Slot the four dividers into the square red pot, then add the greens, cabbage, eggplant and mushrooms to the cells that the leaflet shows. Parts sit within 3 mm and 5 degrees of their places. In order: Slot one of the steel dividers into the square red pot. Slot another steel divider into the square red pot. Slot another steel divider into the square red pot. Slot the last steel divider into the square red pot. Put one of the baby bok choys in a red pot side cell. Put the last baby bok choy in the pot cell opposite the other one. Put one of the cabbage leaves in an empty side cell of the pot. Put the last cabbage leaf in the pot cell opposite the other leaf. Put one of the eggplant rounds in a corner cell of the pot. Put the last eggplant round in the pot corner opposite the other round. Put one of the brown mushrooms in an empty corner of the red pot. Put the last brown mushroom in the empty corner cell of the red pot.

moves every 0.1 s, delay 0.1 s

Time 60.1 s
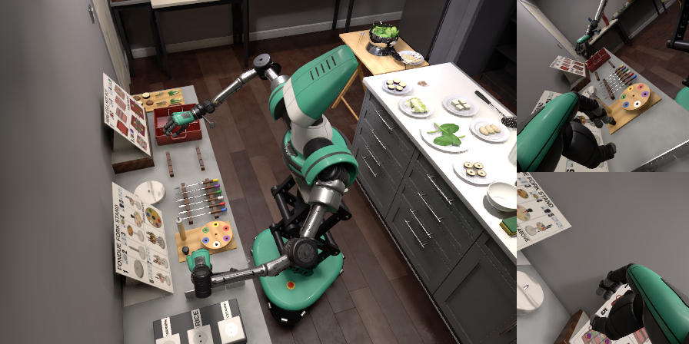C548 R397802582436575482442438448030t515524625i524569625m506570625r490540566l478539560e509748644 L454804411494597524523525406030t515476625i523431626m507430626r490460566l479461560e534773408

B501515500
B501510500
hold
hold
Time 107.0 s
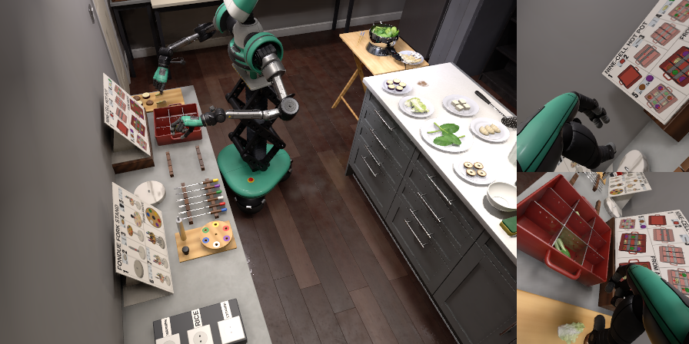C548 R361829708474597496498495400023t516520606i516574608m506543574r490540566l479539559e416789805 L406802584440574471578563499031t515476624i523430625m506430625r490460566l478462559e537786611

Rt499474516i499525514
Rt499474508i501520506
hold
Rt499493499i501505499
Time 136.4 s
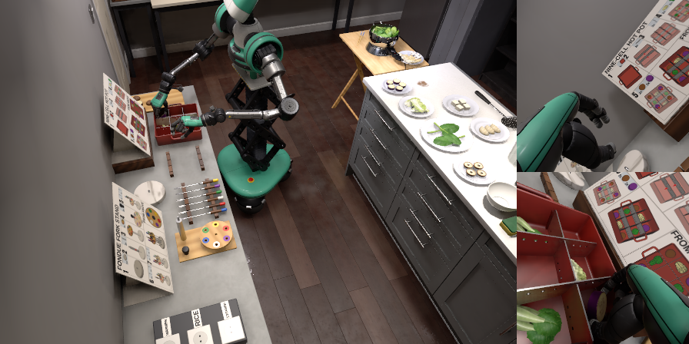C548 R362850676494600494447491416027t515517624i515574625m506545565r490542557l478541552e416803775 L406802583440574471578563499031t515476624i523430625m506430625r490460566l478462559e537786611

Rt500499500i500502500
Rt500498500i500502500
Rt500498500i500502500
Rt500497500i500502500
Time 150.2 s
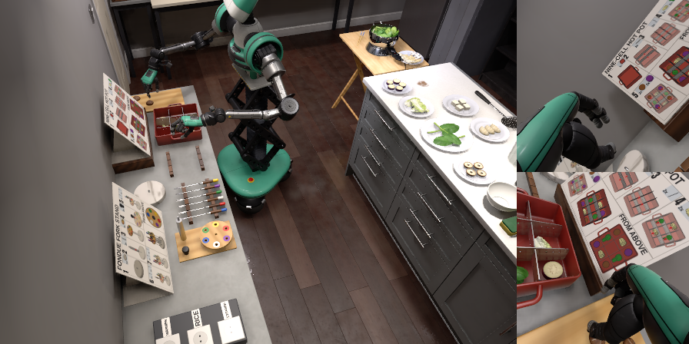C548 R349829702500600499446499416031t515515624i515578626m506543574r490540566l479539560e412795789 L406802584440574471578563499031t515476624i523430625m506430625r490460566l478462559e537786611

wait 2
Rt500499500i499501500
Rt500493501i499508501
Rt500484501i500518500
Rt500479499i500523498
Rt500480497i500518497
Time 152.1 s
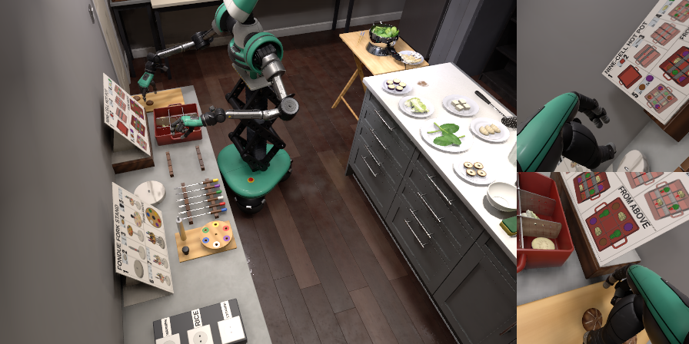C548 R339841712500600500447500415050t515502624i515590625m506543574r490540566l479539560e412795790 L406802583440574471578563499031t515476624i523430625m506430625r490460566l478462559e537786611

R484519515501500500500t501511484i501490484
R490511509t501506497i500499500l500500499
Rt500501497i500501498l501500500
R500500500t499501498i500499498l501500500
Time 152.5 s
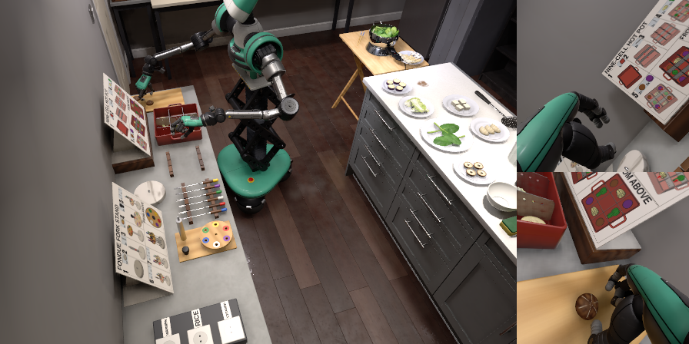C548 R333847717500600500447500415032t516514613i515580614m506543574r490540566l479539559e411795788 L406802584440574471578563499031t515476624i523430625m506430625r490460566l478462559e537786611

Rt500504495i501495494m500500498r500501498l500500499
Ri500496498m500500497r500500497l500500497
R500502500t500498501i500501500m500500501r500500501l500500501
R502513498t500498498i500502499r500500502
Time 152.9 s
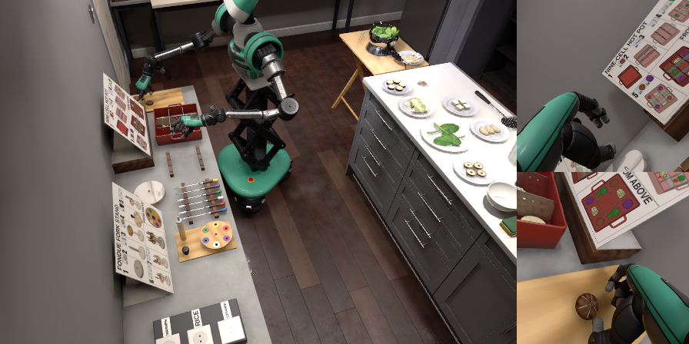C548 R334847717500600500447500415027t516518609i516576608m506544572r490540564l479539558e411795788 L406802583440574471578563499031t515476624i523430625m506430625r490460566l478462559e537786611

R505524495500501500500r500500502l500500502
R505526496
R503522498
R501512500
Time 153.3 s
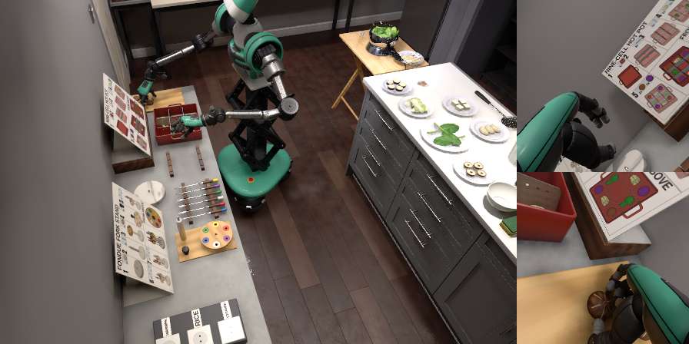C548 R335857715500600501446501416030t516515607i516578607m506543574r490540566l479539560e413797786 L406802583440574471578563499031t515476624i523430625m506430625r490460566l478462559e537786611

hold
Rt501505499i501495500
hold
hold
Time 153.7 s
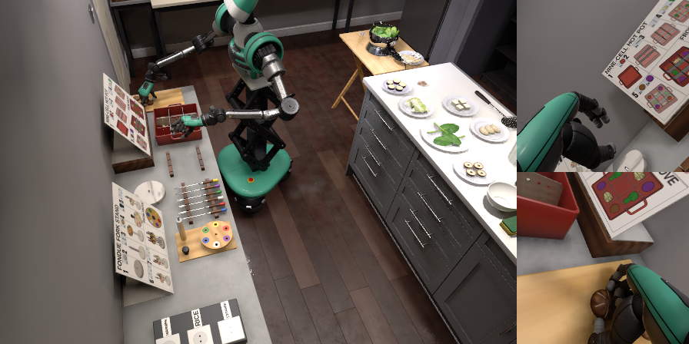C548 R335858715500600500446500416027t516518606i517576607m506543574r490540566l479539560e413798785 L406802584439574471578563499031t515476624i523430625m506430625r490460566l478462559e537786611

Rt499500500i500500501
R501502501500500500500t500502500i500498500m500500498r500500499l500500498
Rt500503500i500497500m500500497r500500497l501500497
Rt500504500i500496500m500500497
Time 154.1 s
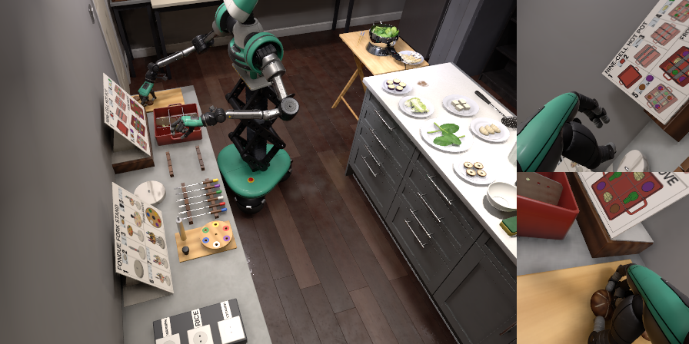C548 R335858715499600500446500416025t516519606i517575607m506544573r490540565l478539559e413798785 L406802583439574471578563499031t515476624i523430625m506430625r490460566l478462559e537786611

Rm500500497r500500497l501501497
R500501500m500500497r500500497
Rm500500497l500500498
R500500501t501504499m500500497r500500497l500500498
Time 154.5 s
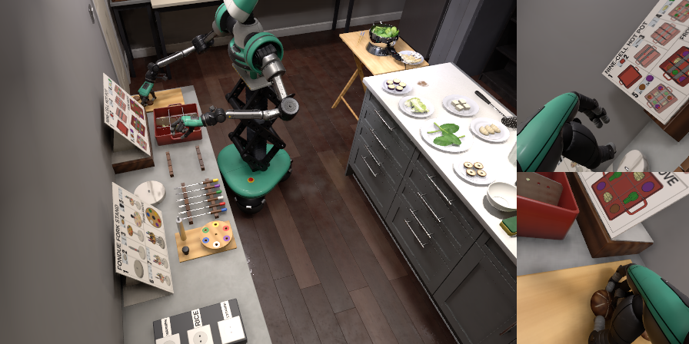C548 R335858715500600500446500416024t516520606i517574607m506544569r490540561l479540555e413798785 L406802583440574471578563499031t515476624i523430625m506430625r490460566l478462559e537786611

hold
Rm500500497r500501498l500501498
R500499500
R500498500
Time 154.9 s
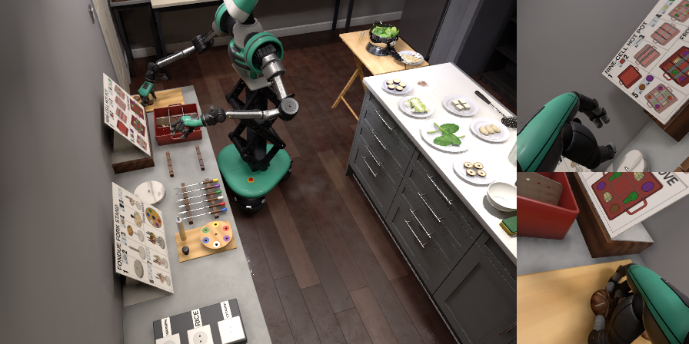C548 R335858715500600500446500416023t517520606i516574607m506544566r490540559l478540553e413798785 L406802583440574471578563499031t515476624i523430625m506430625r490460566l478462559e537786611

R499496500i501495499m500501499r500501499l500501499
R499494500
R500492500
R500489500
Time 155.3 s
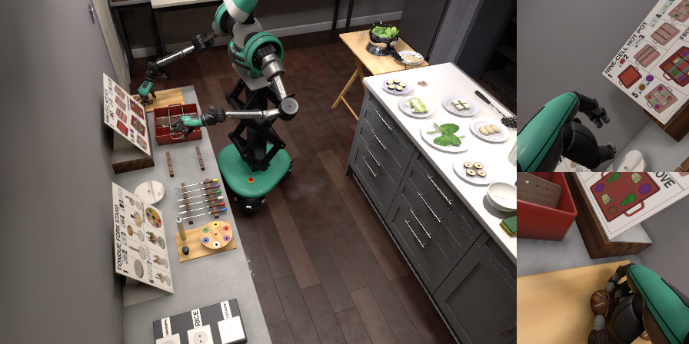C548 R335856715500600500446500416024t517520606i517573608m506544565r490541558l478541552e413798786 L406802583440574471578563499031t515476624i523430625m506430625r490460566l478462559e537786611

R500486500
R500487500
hold
R500498500
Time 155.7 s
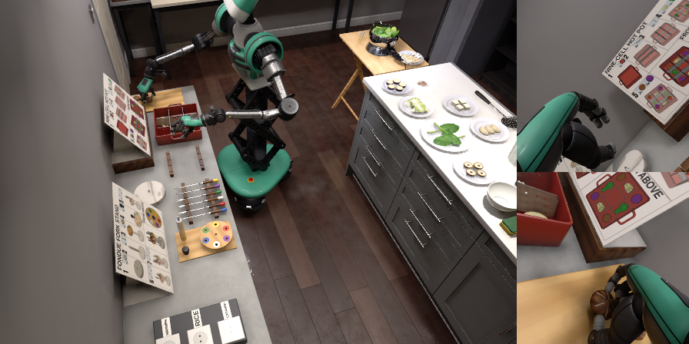C548 R335851715500600500446500416024t517520606i517573608m506545565r490541558l478541552e413796787 L406802583440574471578563499031t515476624i523430625m506430625r490460566l478462559e537786611

hold
hold
R509484497
R518468493500500499500
R521466488
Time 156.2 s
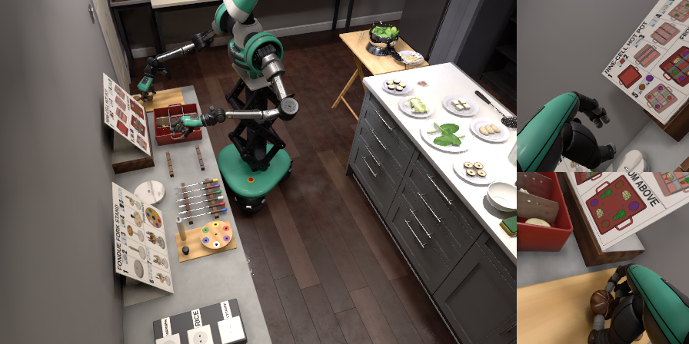C548 R337846714500600500446500416024t517520606i517573608m506545565r490541558l478541552e413796788 L406802583440574471578563499031t515476624i523430625m506430625r490460566l478462559e537786611

R520473481501500499500
R519482471502500498500
R518490462502501498500
R517495456
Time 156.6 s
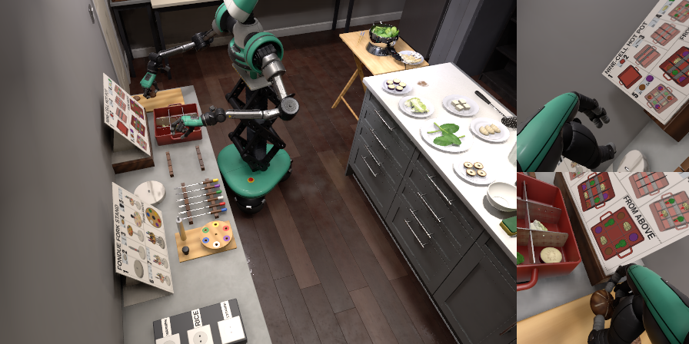C548 R346836704502600502446502416024t517520606i517573608m506545565r490541558l478541552e412795788 L406802584440574471578563499031t515476624i523430625m506430625r490460566l478462559e537786611

R518498454501501499500
R518500453502501499500
R518500452502500499500
R518500453501500499500
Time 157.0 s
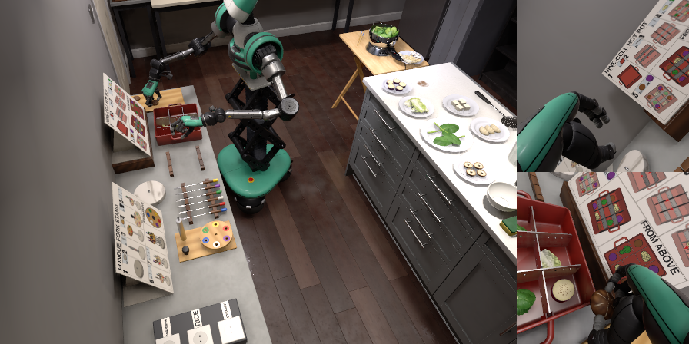C548 R353836684503600504445505417024t517520606i517573608m506545565r490541558l478541552e410797775 L406802584440574471578563499031t515476624i523430625m506430625r490460566l478462559e537786611

R518500453501501499500
R518501453501501499500
R519501452501501499500
R518500453502501500500
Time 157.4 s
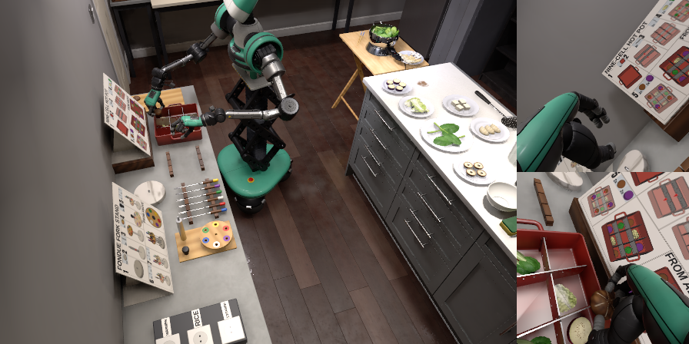C548 R361836663506600506444508417024t517520606i517573608m506545565r490541558l478541552e410797757 L406802583440574471578563499031t515476624i523430625m506430625r490460566l478462559e537786611

R518499454502501500500
R518500453e505483459
R518500456501500499500e502477463
R511499473e500483477
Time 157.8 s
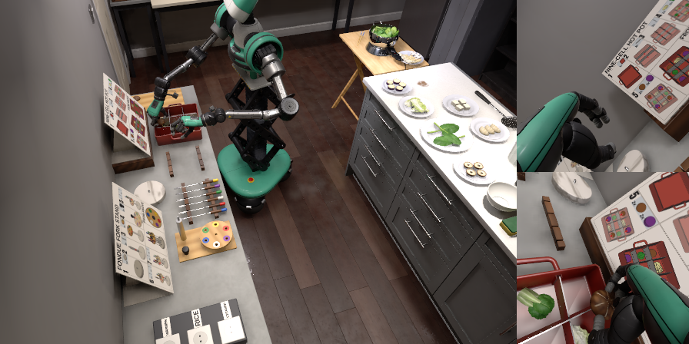C548 R369837643507599509443511418024t517520606i517573608m506545565r490541558l478541552e412791738 L406802583440574471578563499031t515476624i523430625m506430625r490460566l478462559e537786611

R503500491
hold
R500499501499501501500
R500499501
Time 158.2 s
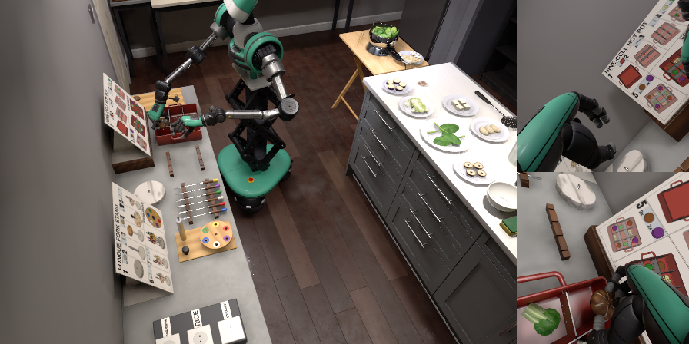C548 R371837638507599509443512419024t517520606i517573608m506545565r490541558l478541552e412787732 L406802583440574471578563499031t515476624i523430625m506430625r490460566l478462559e537786611

hold
R500502500
R501510501e499499501
R501518501e498498501
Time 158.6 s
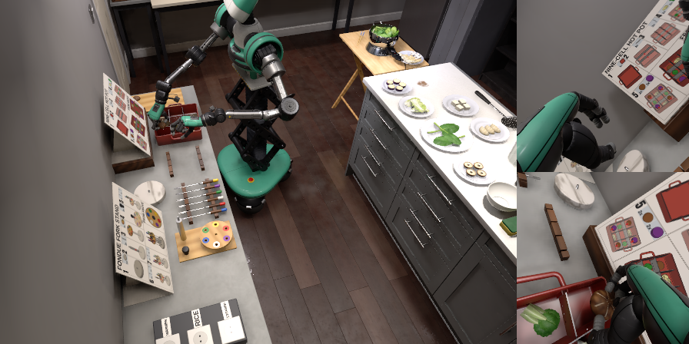C548 R371837638507599509443511419024t517520606i517573608m506545565r490541558l478541552e412787733 L406802583440574471578563499031t515476624i523430625m506430625r490460566l478462559e537786611

R500520501e497497500
R501518500t499504500r500501499e498497500
R501514500e499498499
R501512500t499503500i500497499r500501500e499499499
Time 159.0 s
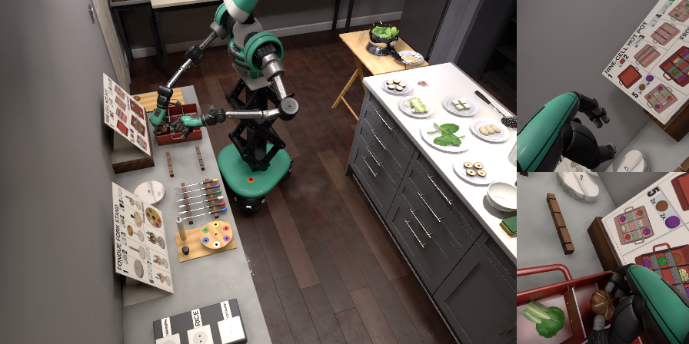C548 R371846638507599509443511419023t516520607i517573608m506545565r490542557l478541552e411786733 L406802583440574471578563499031t515476624i523430625m506430625r490460566l478462559e537786611

R500507500t500501500i500499500r500500501e498498499
Rt501500499i500501500r500499501e498497500
R498501501t501499499i500502500r500499500
Rt500498500i499503500
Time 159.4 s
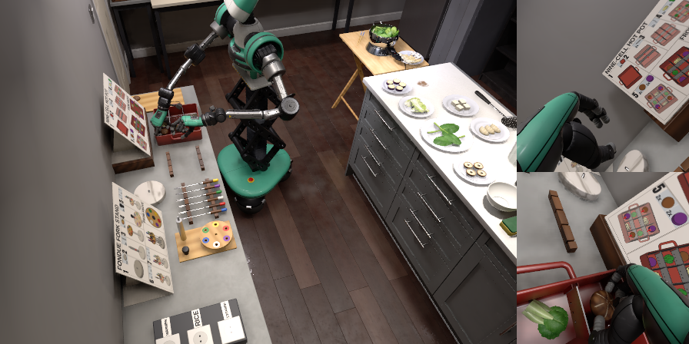C548 R372848638506599509443511419024t516520607i517573608m506545565r490542558l478541552e411785733 L406802584439574471578563499031t515476624i523430625m506430625r490460566l478462559e537786611

R498501501501500499500t498497500i499504500
Rt500497500i499505500
R498501500i499505500
Ri499505500
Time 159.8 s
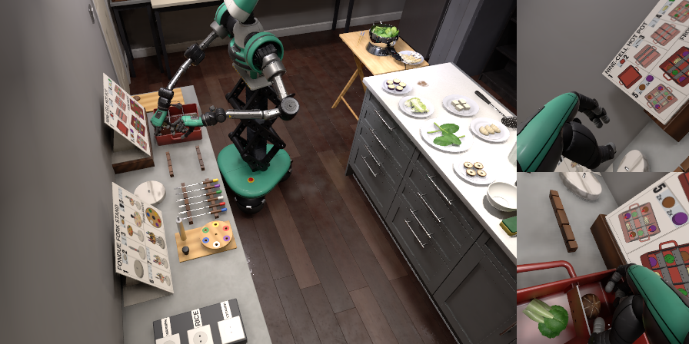C548 R372848638507599509443511418028t516517607i517574607m506545565r490541558l478541552e411785733 L406802584439574471578563499031t515476624i523430625m506430625r490460566l478462559e537786611

Rt500499500i499506500
hold
Ri499506500
R497500499i499506500
R497498499i499506500e497495499
R497494500i499507500
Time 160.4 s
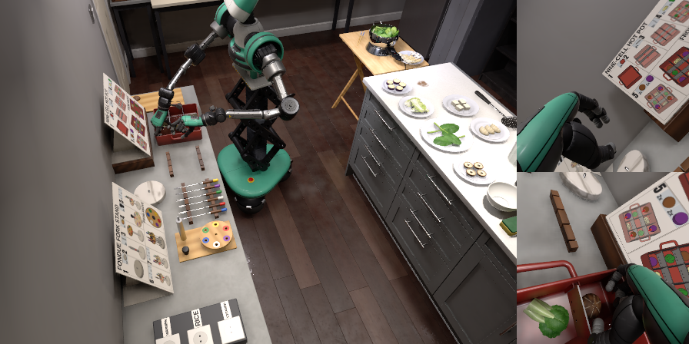C548 R372848638507599509443511418029t516516607i517576607m506545565r490541558l478541552e411785733 L406802584439574471578563499031t515476624i523430625m506430625r490460566l478462559e537786611

R496480501
R496468504
R494470515500502500500i499501501r500500501
R491481529499503500500i500497500m500499505r500500503l501498503
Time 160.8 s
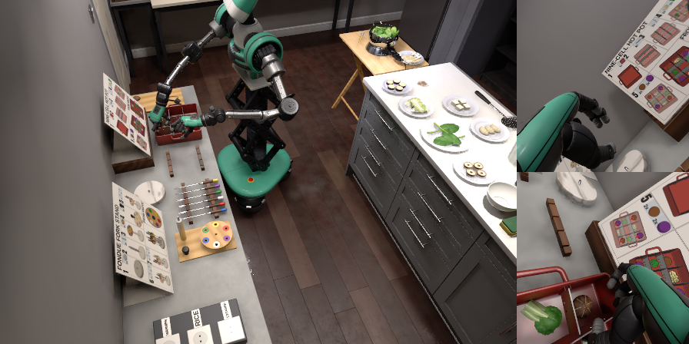C548 R371839639507599509443511419032t516516607i516583607m506545565r490541558l478541552e407783735 L406802583440574471578563499031t515476624i523430625m506430625r490460566l478462559e537786611

R487492541499503500500i500496500m500499507r500500504
R484498548499503500500m500499507r500499503l501498504
R483501550500504500500i500498500m500500505l500498503
R482502550500504501500r500500502l500500502
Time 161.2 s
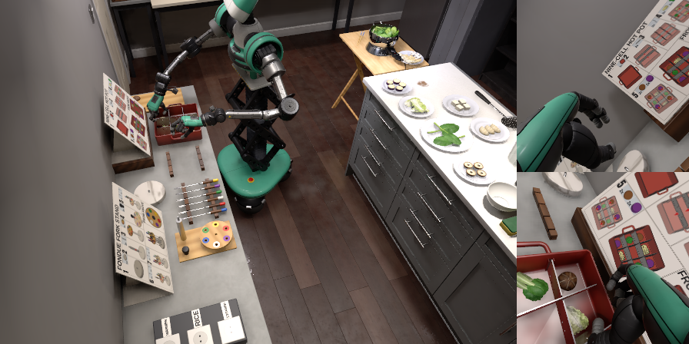C548 R365836657506600507439509421030t516516607i516579607m506543572r491541562l479539556e402786752 L406802584439574471578563499031t515476624i523430625m506430625r490460566l478462559e537786611

R482501550499504501500r500500502l500500502
R483501550499504501500m500500501
R484501550499503500500r499500502l500500502
R484502551499503500500r499500502
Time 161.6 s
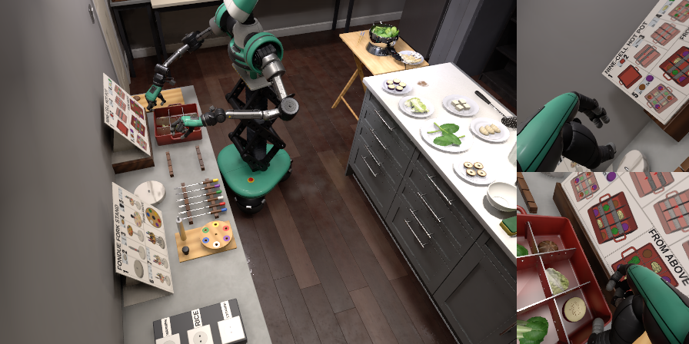C548 R358836679504600505434507425030t516516607i516578607m506543574r491541564l479539558e402787772 L406802583439574471578563499031t515476624i523430625m506430625r490460566l478462559e537786611

R484502550500504501500r500500502
R484502549500504501500
R484502549499504501500
R484502549499504501500
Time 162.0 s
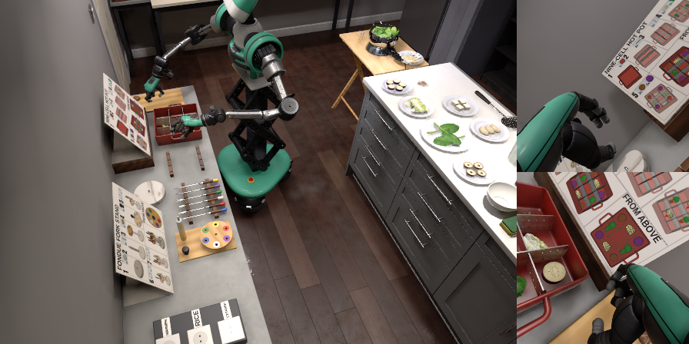C548 R351837701503600504430505429030t516516607i516578607m506543574r490541566l478539559e405785790 L406802583439574471578563499031t515476624i523430625m506430625r490460566l478462559e537786611

R481503546499503501500e507486530
R477504542499503500500
R469507533499504500500
R462510522499503501500
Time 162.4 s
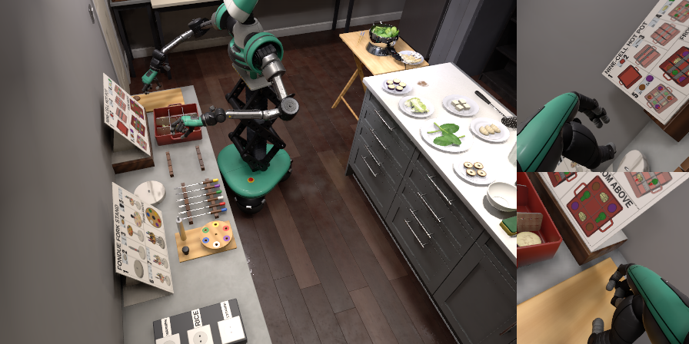C548 R342839720502600502426503433030t516516607i516578607m506543574r490541566l479539559e408780803 L406802584439574471578563499031t515476624i523430625m506430625r490460566l478462559e537786611

R456512514499502501500
R452514509500503501500
R450514506500503501500
R453513505499502501500
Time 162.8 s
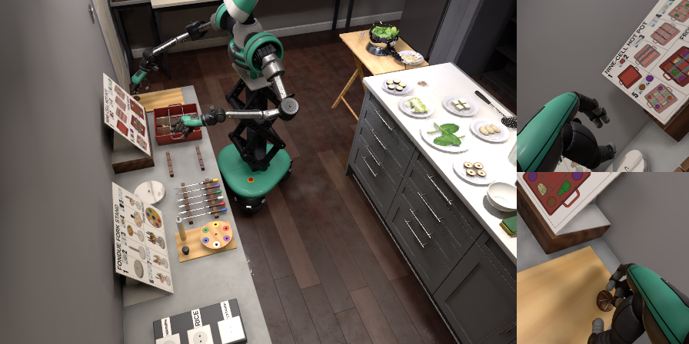C548 R322845726502600501423502436030t516516607i516578607m506543574r490541566l479539559e405782796 L406802584440574471578563499031t515476624i523430625m506430625r490460566l478462559e537786611

R472508503
R491502501500501502500
hold
hold
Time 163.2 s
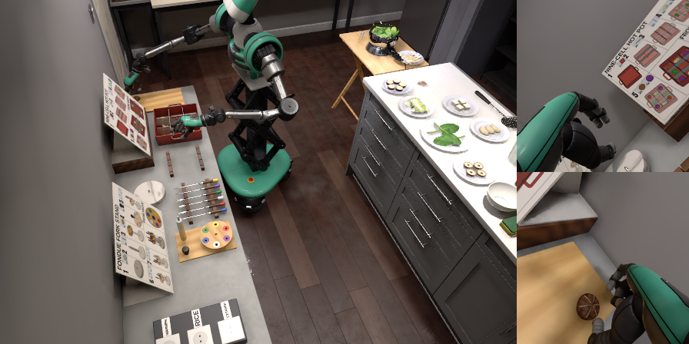C548 R312847728501600499422500437030t516516607i516578607m506543574r490541566l479539559e401782785 L406802583440574471578563499031t515476624i523430625m506430625r490460566l478462559e537786611

R502513497501500500500
R503526494
R503528494
R501521498500500501500
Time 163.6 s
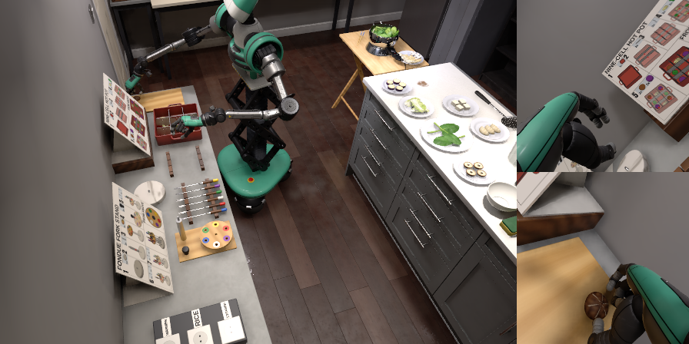C548 R313854726501600500422501437030t516516607i516578607m506543574r490541566l479539559e401784782 L406802583440574471578563499031t515476624i523430625m506430625r490460566l478462559e537786611

R500511500
hold
Rt500505499i500495500
hold
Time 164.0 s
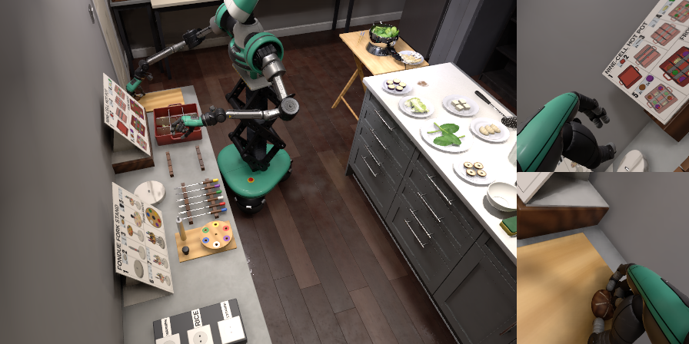C548 R313858726500600500422500437029t516517607i516578607m506543574r490541566l479539559e402786779 L406802584439574471578563499031t515476624i523430625m506430625r490460566l478462559e537786611

hold
Rt500501500i500499500
Rt500503500i500498500m500500498r500500498l500501499
Ri500497500m500500497r500500497l501500497
Rt500504500i500496500m500500497l501501497
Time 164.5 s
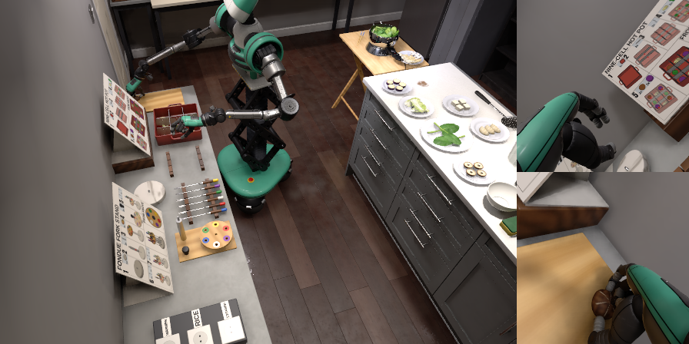C548 R313858726499600500422499437025t516519606i516575607m506543573r490541565l478539559e402786779 L406802583439574471578563499031t515476624i523430625m506430625r490460566l478462559e537786611

Rm500500497r500500497
Rm500500497r500500497l500500498
R501501501m500500497l500500498
Rt501504499m500500497r500500497l500500498
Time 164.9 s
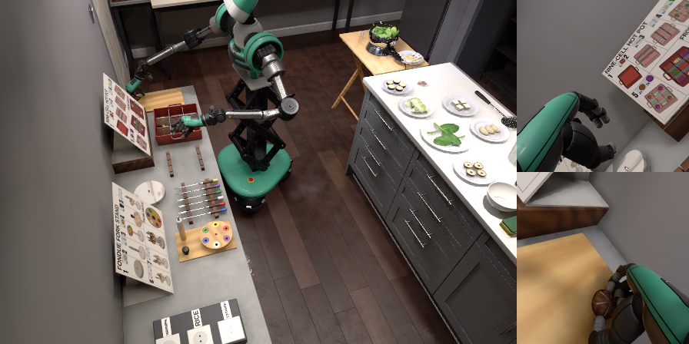C548 R313858726499600500422499437024t516520607i516575607m506544569r490541561l479540555e402786779 L406802583439574471578563499031t515476624i523430625m506430625r490460566l478462559e537786611

R500501501
R500500501m500500497l500501498
Rm500501498r499501498
R500499501
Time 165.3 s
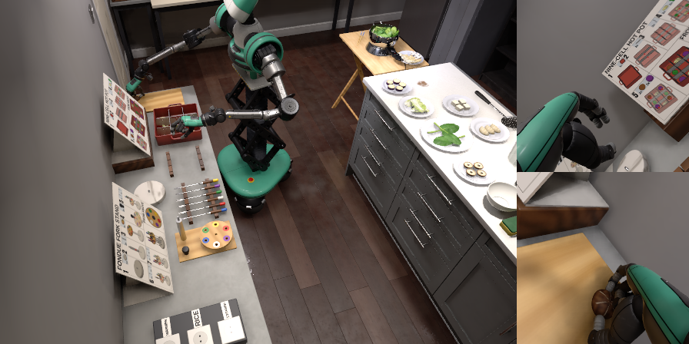C548 R313858726500600500422500437024t517520606i516575607m506544566r490541559l479540553e402786779 L406802583440574471578563499031t515476624i523430625m506430625r490460566l478462559e537786611

R500497501
R500494501i501496499m500500499r500501499
R500491500
R501488499
